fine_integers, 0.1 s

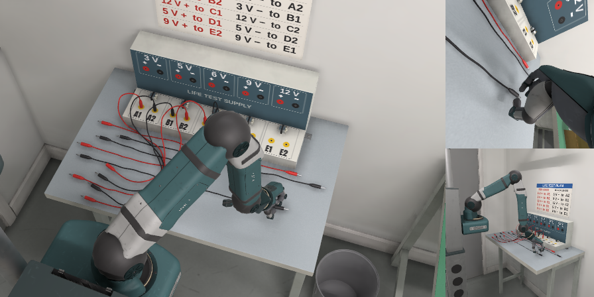R 473 -251 22, -4 -33 -94, 99 -12 0, 10, tips 18 29 106, 18 65 108, 6 43 74. Base. Camera -316 -374 1517, 52 20 -83, 36 -93 0
47253,-25105,2177,21644,19155,-3701,1015,1756,2917,10641,1786,6522,10761,632,4343,7412,0,0,0

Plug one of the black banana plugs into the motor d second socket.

47210,-25110,1765,21646,19162,-3702,993,1758,2895,10653,1783,6535,10767,651,4351,7341,-1,-1,1
